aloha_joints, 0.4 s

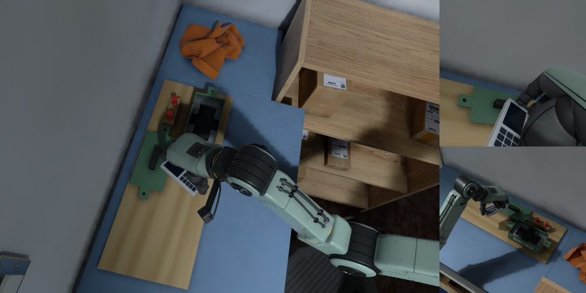R joints -27 33 95 -11 -92 15, 686 288 970, 1 0 -100, 99 15 1, 72, tips 19 -5 149, 19 119 150, 8 54 75, -14 51 67. Torso joints 626. Camera 518 455 1684, 21 -36 -91, -65 -74 14
[-0.475, 0.572, 1.660, -0.193, -1.598, 0.256, 0.63, 0.019, -0.005, 0.149, 0.019, 0.119, 0.150, 0.008, 0.054, 0.075, -0.014, 0.051, 0.067, 0.626]

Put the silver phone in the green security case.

[-0.458, 0.597, 1.612, -0.349, -1.625, 0.461, 0.49, 0.020, 0.013, 0.151, 0.020, 0.103, 0.153, 0.008, 0.053, 0.076, -0.013, 0.050, 0.068, 0.626]
